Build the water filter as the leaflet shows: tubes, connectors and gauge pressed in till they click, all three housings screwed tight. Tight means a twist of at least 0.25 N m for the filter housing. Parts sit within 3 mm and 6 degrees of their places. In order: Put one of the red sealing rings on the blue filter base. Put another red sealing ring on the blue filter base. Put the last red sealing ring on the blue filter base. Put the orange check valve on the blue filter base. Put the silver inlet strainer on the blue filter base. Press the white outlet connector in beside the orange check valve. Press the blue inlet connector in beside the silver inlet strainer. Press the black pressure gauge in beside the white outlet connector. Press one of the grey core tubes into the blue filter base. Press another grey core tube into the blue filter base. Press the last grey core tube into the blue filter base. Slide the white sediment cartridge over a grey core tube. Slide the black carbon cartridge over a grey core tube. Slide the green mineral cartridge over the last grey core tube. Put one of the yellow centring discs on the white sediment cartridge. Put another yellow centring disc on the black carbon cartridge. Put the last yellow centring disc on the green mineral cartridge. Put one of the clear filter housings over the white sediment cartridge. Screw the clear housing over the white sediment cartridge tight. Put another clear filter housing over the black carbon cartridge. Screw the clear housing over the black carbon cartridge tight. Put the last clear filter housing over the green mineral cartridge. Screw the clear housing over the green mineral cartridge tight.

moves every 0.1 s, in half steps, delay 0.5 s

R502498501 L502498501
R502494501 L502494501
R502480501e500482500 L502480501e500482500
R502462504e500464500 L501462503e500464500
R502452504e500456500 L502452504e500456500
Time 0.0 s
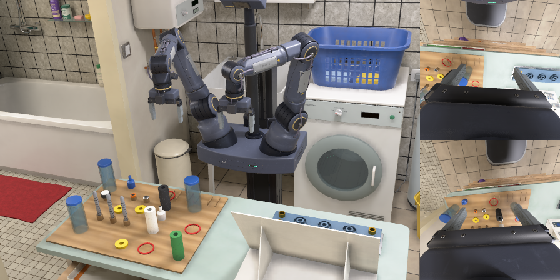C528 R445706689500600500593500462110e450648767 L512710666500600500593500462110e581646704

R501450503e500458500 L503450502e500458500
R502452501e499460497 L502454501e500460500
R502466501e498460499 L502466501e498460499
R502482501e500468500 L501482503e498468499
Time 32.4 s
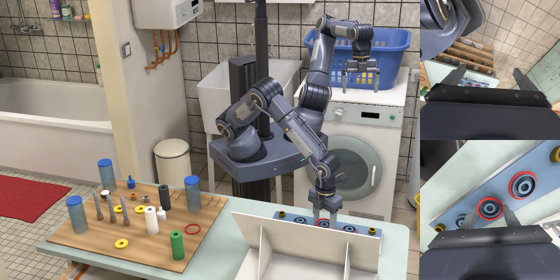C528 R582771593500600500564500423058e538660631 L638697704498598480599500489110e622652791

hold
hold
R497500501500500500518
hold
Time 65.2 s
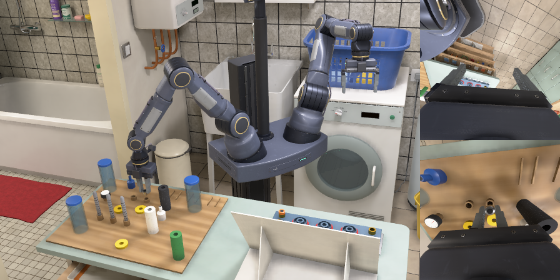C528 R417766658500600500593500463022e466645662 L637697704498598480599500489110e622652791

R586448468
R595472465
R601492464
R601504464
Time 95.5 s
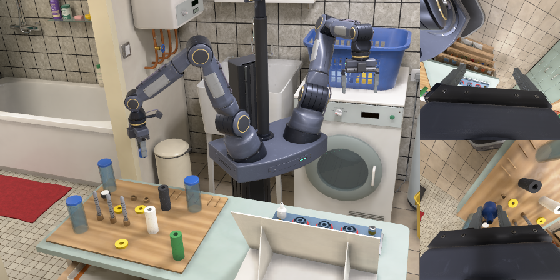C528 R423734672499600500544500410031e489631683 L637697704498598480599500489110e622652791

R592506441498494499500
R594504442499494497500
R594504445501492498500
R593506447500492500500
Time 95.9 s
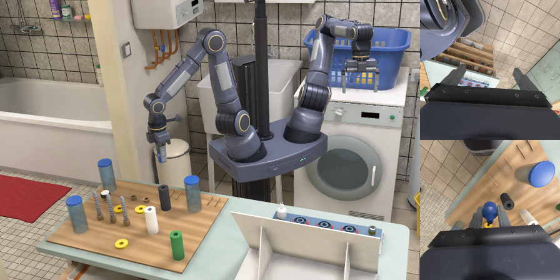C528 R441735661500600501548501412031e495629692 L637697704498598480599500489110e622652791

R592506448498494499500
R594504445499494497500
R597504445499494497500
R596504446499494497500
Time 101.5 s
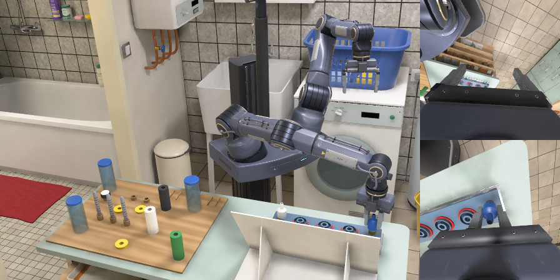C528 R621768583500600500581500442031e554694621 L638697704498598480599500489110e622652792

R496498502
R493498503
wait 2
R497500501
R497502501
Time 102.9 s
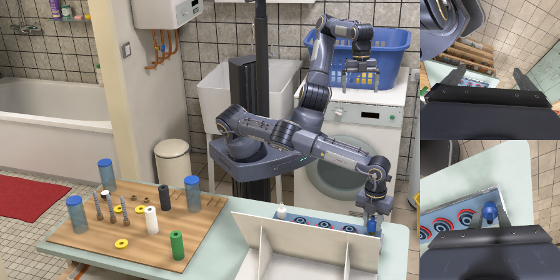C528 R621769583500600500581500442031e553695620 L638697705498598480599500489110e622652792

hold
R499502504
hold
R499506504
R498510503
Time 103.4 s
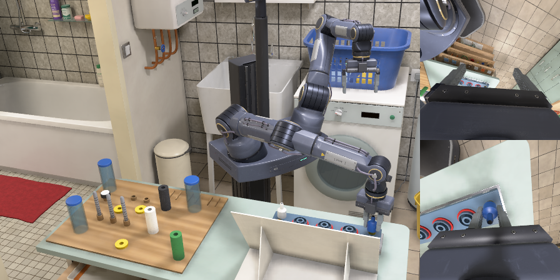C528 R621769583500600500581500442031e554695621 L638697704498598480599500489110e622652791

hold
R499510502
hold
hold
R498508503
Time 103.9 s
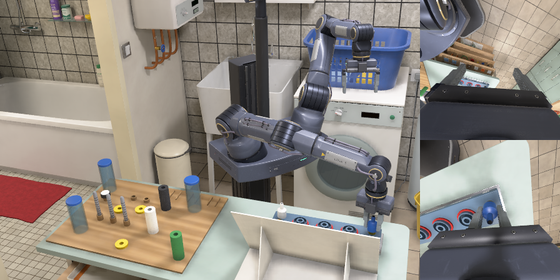C528 R621769583500600500581500442031e554695621 L638697704498598480599500489110e622652792

R498516503
R498520503
R498522503
R498522503
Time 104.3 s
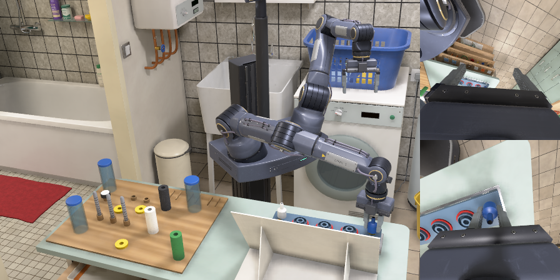C528 R621771583500600500581500442031e554696621 L638697704498598480599500489110e622652792

hold
hold
R496518502
hold
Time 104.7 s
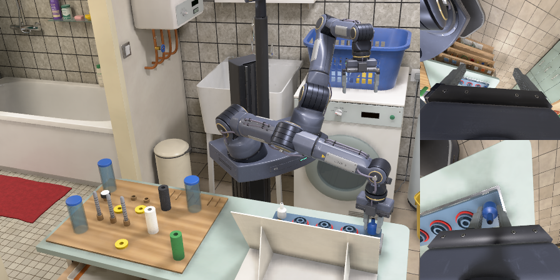C528 R621772583500600500581500442031e554696621 L638697704498598480599500489110e622652792

hold
R498510503
R498502503
R498496503
R498492503
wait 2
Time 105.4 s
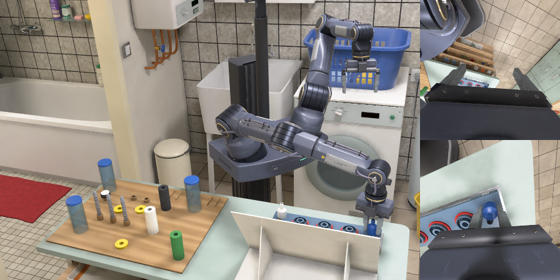C528 R621773583500600500581500442031e554697621 L638697705498598480599500489110e622652791

hold
R499492502501500498518
hold
R497492501
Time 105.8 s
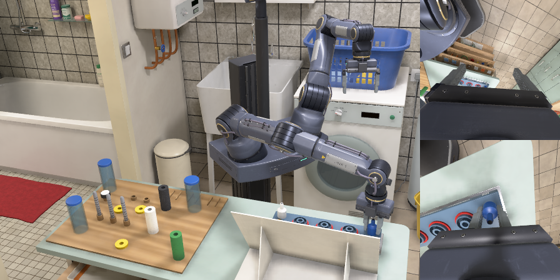C528 R621773583500600500581500442031e554697621 L638697704498598480599500489110e622652791

hold
hold
R497500501
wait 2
R498484503
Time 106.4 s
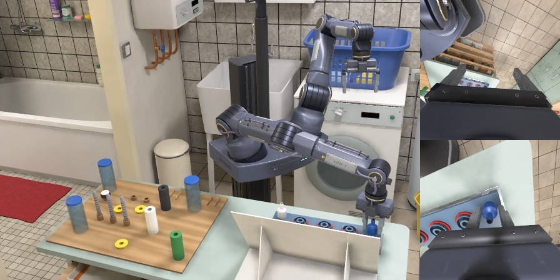C528 R621772583500600500581500442049e554696620 L638697704498598480599500489110e622652792

R498466503
R498438503
R493416503500500500507
R471418504e466452497
R443430505500498500500
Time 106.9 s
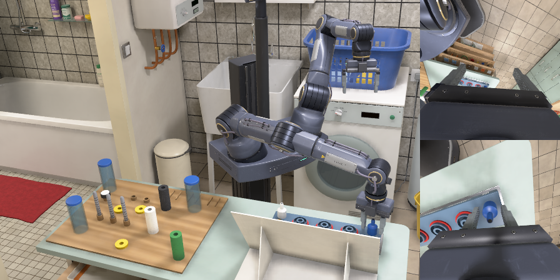C528 R621772583500600500581500442049e554696620 L638697704498598480599500489110e622652792

R416456507
R401476511503496499500
R390492513503496499500
R389500515503496499500e395458495
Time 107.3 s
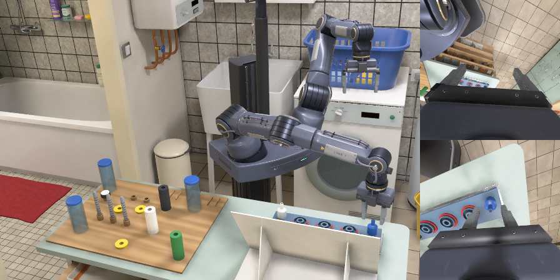C528 R621760584500600500581500442049e553689622 L638697704498598480599500489110e622652792

R392502514503496499500e398466502
R390502513503496499500e404468510
R390504510503496499500e410470517
R392504510503496499500e413472522
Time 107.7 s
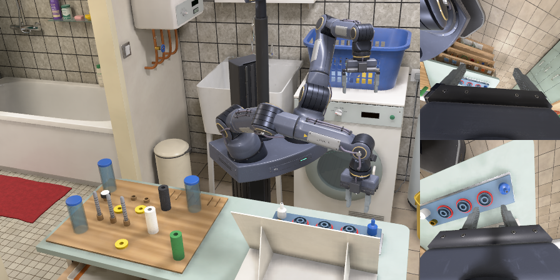C528 R602749586501600500583500444049e529673618 L638697704498598480599500489110e622652792

R392502510503496499500e420474526
R388502509503496499500e422474534
R390502510e427476538
R396504512503496499500e433480539
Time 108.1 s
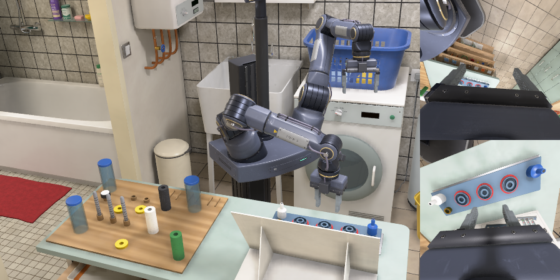C528 R577750588501600502584500446056e507665620 L638697704498598480599500489110e622652791

R395504514e437478544
R392506517502496501500
R391506519503496499500
R396506519501496498500
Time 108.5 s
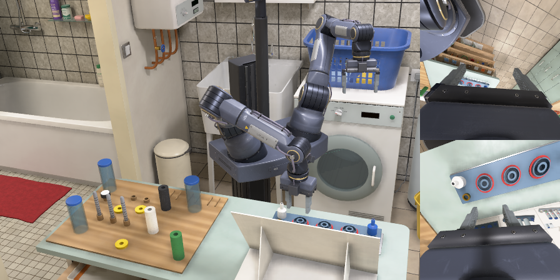C528 R556750590502600503586500448056e494661625 L637697704498598480599500489110e622652791

R396504522500496500500
R400500524502496501500
R399500529503496499500e470482552
R398502533503496499500e474484553
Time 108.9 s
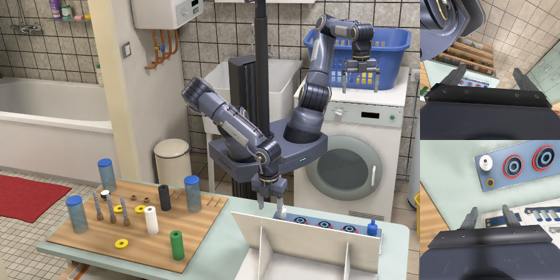C528 R530752593502600505587500451056e477654638 L637697704498598480599500489110e622652791

R399504536503496499500
R401504537
R397504539502496501500
R398502540502496501500
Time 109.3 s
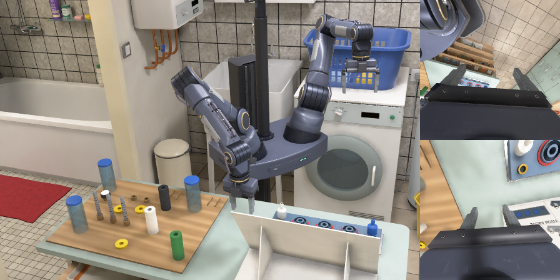C528 R510753597503600505589500454056e471650647 L637697704498598480599500489110e622652791

R399504543503496499500
R402506545503496499500
R404504547500496500500e491496528
R406502548500496500500
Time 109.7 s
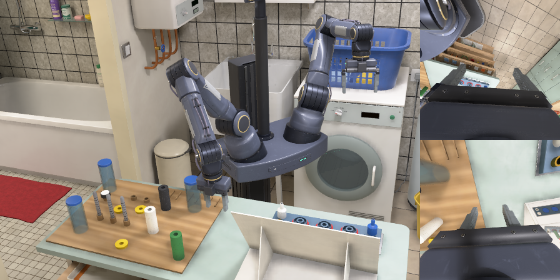C528 R487754604504600507590500456056e467646659 L637697704498598480599500489110e622652791

R407502549503496499500
R406502550503494499500
R408504552
R408502554502496501500
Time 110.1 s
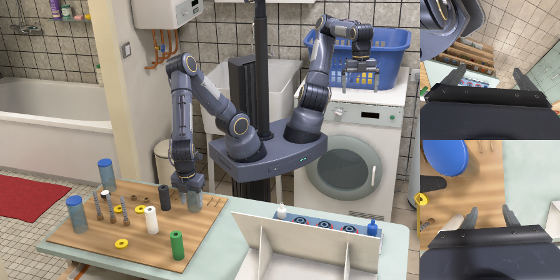C528 R465755613504600509591500459056e467644666 L637697704498598480599500489110e622652791

R410502553502496501500e473514518
R407504556502496501500e468518519
R410504555503496499500
R413502555503496499500e474520507
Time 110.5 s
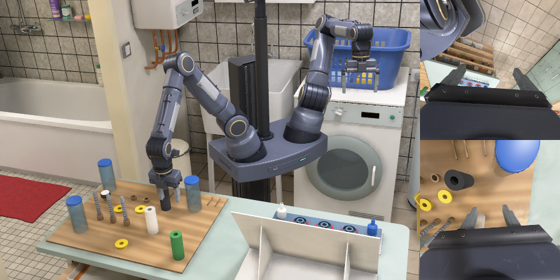C528 R444755624505599509593499462056e464644671 L637697704498598480599500489110e622652791

R410502555502496501500e473522504
R409504557502496501500e470526502
R408504559502496501500e467532507
R412504556502496501500e465536506
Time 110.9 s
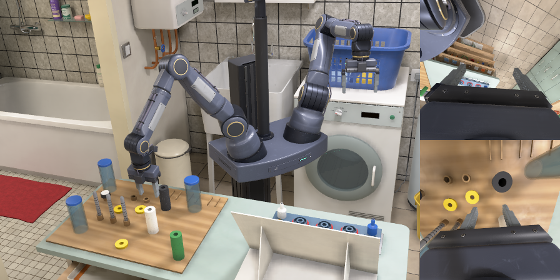C528 R423756636504599510594499465056e458646675 L637697704498598480599500489110e622652791

R412506559502496501500e463540504
R416510554502496501500
R423516550
R438524543502498501500
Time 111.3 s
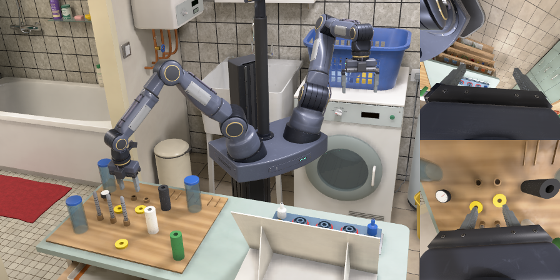C528 R403757648505599512595499468056e452652676 L637697704498598480599500489110e622652791

R464526524
R486524510
R499514502
R501506498
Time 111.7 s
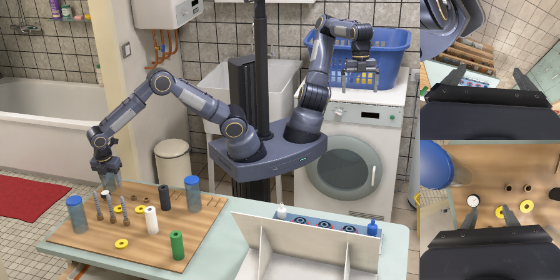C528 R381759662505599514596500471056e441664679 L637697704498598480599500489110e622652791

R501502498
hold
hold
hold
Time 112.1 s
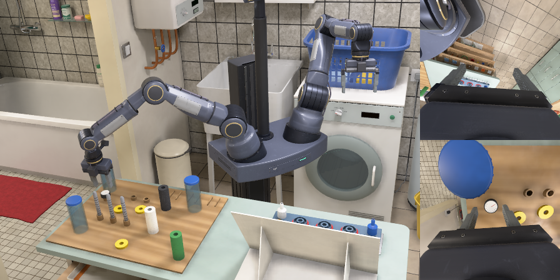C528 R374765667504599514596500472056e437670680 L637697704498598480599500489110e622652791

hold
hold
R506498499
hold
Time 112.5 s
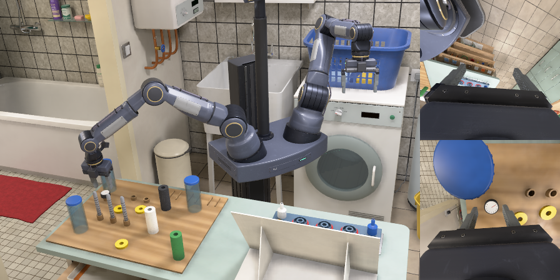C528 R374766666504599514596500472056e437670679 L637697704498598480599500489110e622652791

hold
R503498499
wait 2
R502506501
R502518501
R503532499
R501540498
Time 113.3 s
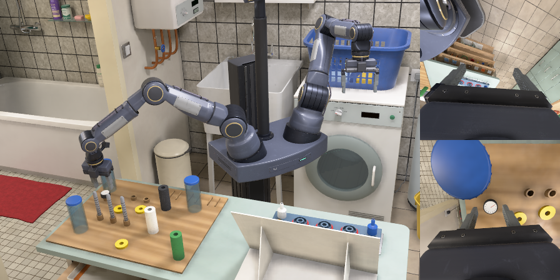C528 R374766666504599514596500472056e437670679 L637697704498598480599500489110e622652791

R502536501
R500524500500500500500
R502512501
hold
hold
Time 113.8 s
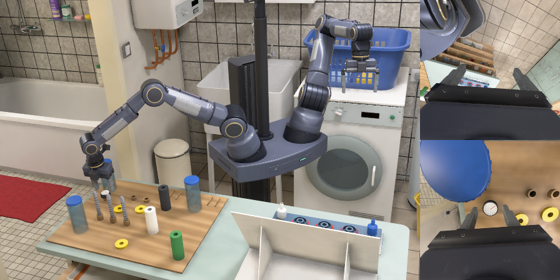C528 R375771666504599514596500472056e435673679 L637697704498598480599500489110e622652791

R503498499
R503498499500500500474
hold
hold
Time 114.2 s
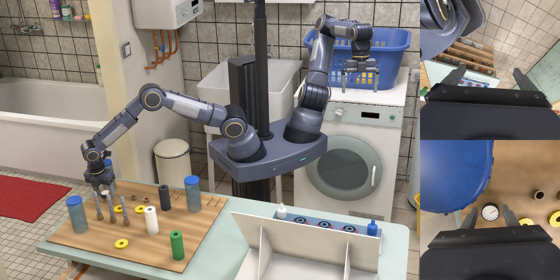C528 R374776666504599514596500472056e434675679 L637697704498598480599500489110e622652791

hold
hold
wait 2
R501486498
R501470498
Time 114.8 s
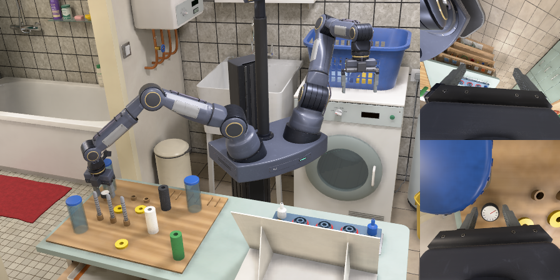C528 R375776666504599514596500472043e434675679 L637697704498598480599500489110e622652791

R505442496
R513416494
R532406485
R552412472e549432499
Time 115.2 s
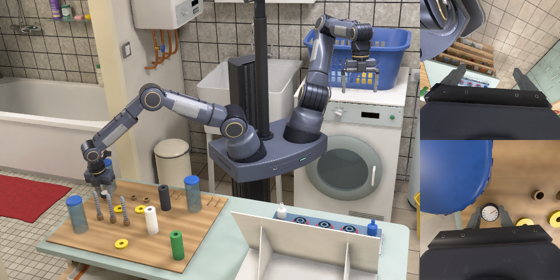C528 R375776666504599514596500472038e434675679 L637697704498598480599500489110e622652791

R572428461
R583450455
R590470447
R592484446
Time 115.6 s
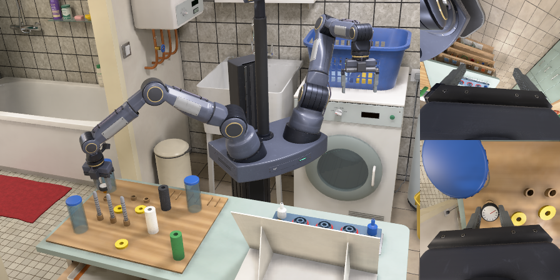C528 R375764665504599514596500472038e438668679 L637697704498598480599500489110e622652791

R592494448
R596500446
R593502447
R594504445
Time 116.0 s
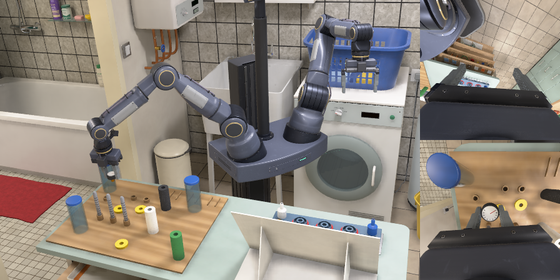C528 R392748656504599514596500472038e454650676 L637697704498598480599500489110e622652791

R597502445
R596500446
R598502450
R600502451
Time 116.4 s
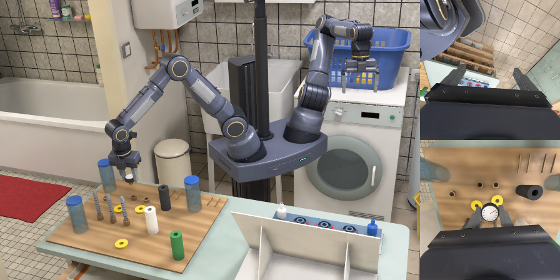C528 R413747644504599514596500472038e463644673 L637697704498598480599500489110e622652791

R600502454
R601502457e505498496
R598502465
R600502468
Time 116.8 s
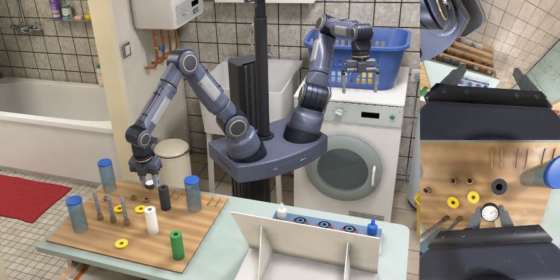C528 R434748633504599514596500472038e470640671 L637697704498598480599500489110e622652791

R605504469
R607506470
R603504472
R603502472
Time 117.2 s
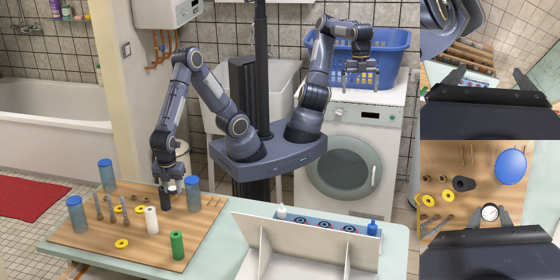C528 R453749624504599514596500472038e472639670 L637697704498598480599500489110e622652791

R606500475500498500500
R607498477
R607500480
R607500480e503528445
